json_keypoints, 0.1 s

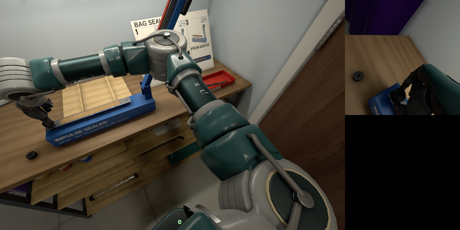R 596 104 98, 0 -1 -100, 93 38 0, 13, tips 15 28 124, 15 69 125, 6 43 73, -10 40 64, -22 39 58. Base. Camera 115 -50 472, 51 -40 -77, -62 -79 0
{"arm": {"points": [595.8, 104.4, 218.2, 580.7, 97.5, 98.2, 611.3, 110.0, 98.2], "thumb": [15.0, 27.7, 123.9], "index": [14.6, 68.6, 125.4], "middle": [6.3, 43.0, 72.8], "ring": [-9.7, 40.4, 64.5], "little": [-21.7, 38.9, 58.4]}, "base": [0.0, 0.0, 0.000]}

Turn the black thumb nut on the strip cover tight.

{"arm": {"points": [597.2, 103.1, 218.7, 585.8, 94.0, 98.6, 610.1, 113.1, 98.8], "thumb": [14.9, 29.3, 123.8], "index": [15.6, 66.6, 124.4], "middle": [6.2, 43.6, 74.6], "ring": [-9.7, 40.6, 65.8], "little": [-21.6, 38.9, 59.4]}, "base": [0.0, -0.1, 0.000]}
